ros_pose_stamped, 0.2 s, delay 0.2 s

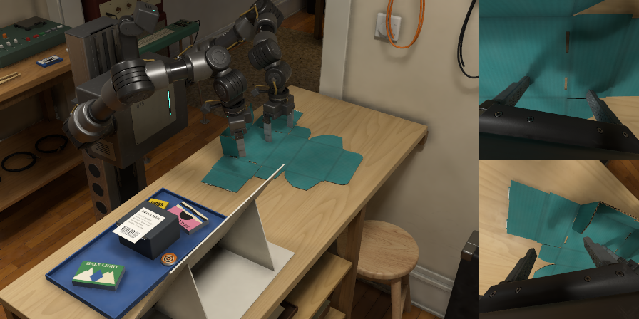R 532 -52 948, 3 17 -98, -66 75 11, 92. L 527 185 865, 6 -1 -100, 9 100 0, 110. Base. Camera 1380 -1245 1879, -48 67 -56, 82 57 -1
right_pose: {position: {x: 0.5325, y: -0.0524, z: 0.9482}, orientation: {x: -0.348, y: 0.934, z: 0.075, w: 0.043}}
right_gripper: {position: 0.0919}
left_pose: {position: {x: 0.5265, y: 0.1854, z: 0.8652}, orientation: {x: 0.047, y: 0.999, z: -0.001, w: 0.028}}
left_gripper: {position: 0.1100}
base: {forward: 0.0000, left: 0.0000, turn_left: 0.000}

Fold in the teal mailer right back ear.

right_pose: {position: {x: 0.5696, y: -0.0374, z: 0.9300}, orientation: {x: -0.227, y: 0.972, z: 0.052, w: 0.024}}
right_gripper: {position: 0.0959}
left_pose: {position: {x: 0.5267, y: 0.1855, z: 0.8580}, orientation: {x: 0.054, y: 0.998, z: -0.001, w: 0.027}}
base: {forward: 0.0001, left: 0.0000, turn_left: 0.000}
